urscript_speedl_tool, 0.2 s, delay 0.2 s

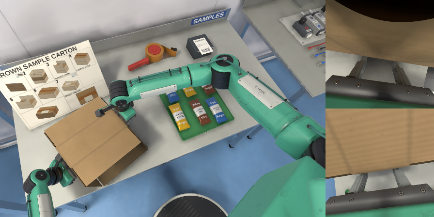R -101 890 413, 1 100 0, -69 0 73, 60. L -289 1025 240, 50 72 48, 69 0 -72, 60. Base. Camera 1051, 7 88 46, 100 -7 0

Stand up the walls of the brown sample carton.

speedl(in_tool([0.090, -0.001, 0.028, 0.00, 0.00, 0.00]), a=5) # right
rq_move(116) # right
speedl(in_tool([0.039, -0.001, -0.031, 0.00, 0.33, 0.00]), a=5) # left
rq_move(115) # left
set_base([0.000, 0.000, 0.00])
